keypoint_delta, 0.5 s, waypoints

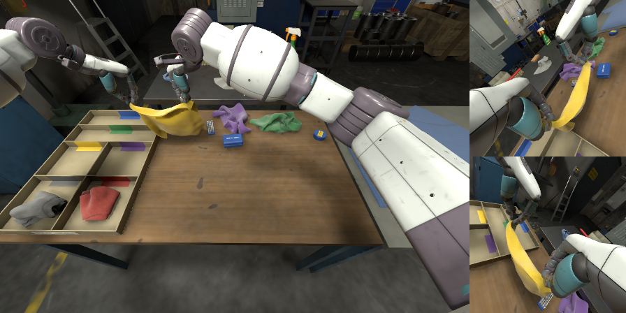R -180 364 574, 0 100 0, -58 0 82, 0, tips 21 58 149, 30 66 152, 6 66 151. L -391 367 574, 0 100 0, -55 0 -83, 0, tips 20 -57 150, 32 -68 154, 6 -62 151. Base. Head 0 50. Camera 1408, 0 77 64, 100 0 0

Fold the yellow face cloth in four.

R512456478500500500500500500t503515493i499488495m500499499 L512452480500500500500500500t504484492i497516493m500502499 B500500500 E499500
